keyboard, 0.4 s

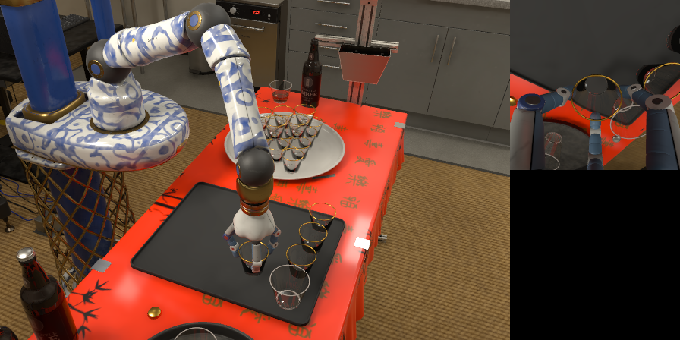R 3 774 738, -1 100 1, 92 1 -38, 57, tips 0 -39 146, 36 24 146, -23 14 145. Base. Camera 865, 1 58 81, 100 -1 0

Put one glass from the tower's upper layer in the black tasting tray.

> a4 f35 s19 x15
